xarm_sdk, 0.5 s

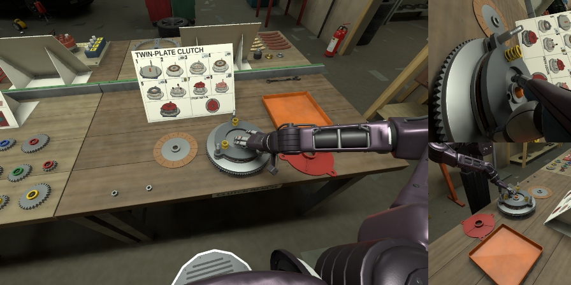R 434 -250 923, 15 -29 -95, 78 63 -7, 81, tips 13 31 105, 23 120 82, 4 129 86, -13 73 105, -32 103 71. Base. Head -13 52. Camera 122 -23 1438, 60 -14 -79, -23 -97 0
arm.set_servo_cartesian([433.7, -250.3, 922.6, -175.7, 18.5, 130.2])
arm.set_gripper_position(850)
arm.move_thumb(12.9, 31.4, 105.5)
arm.move_index(22.7, 120.1, 81.7)
arm.move_middle(4.1, 129.0, 85.9)
arm.move_ring(-12.7, 73.1, 105.1)
arm.move_little(-32.3, 103.4, 71.4)
base.move(0.0, 0.0, 0.0)
head.move(-13.2, 52.0)

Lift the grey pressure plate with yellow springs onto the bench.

arm.set_servo_cartesian([438.6, -246.7, 932.2, -174.7, 18.4, 129.9])
arm.set_gripper_position(690)
arm.move_thumb(14.9, 68.6, 83.8)
arm.move_middle(3.6, 128.7, 85.9)
arm.move_ring(-11.9, 52.5, 102.8)
arm.move_little(-32.1, 103.9, 70.8)
base.move(-0.1, 0.0, 0.0)
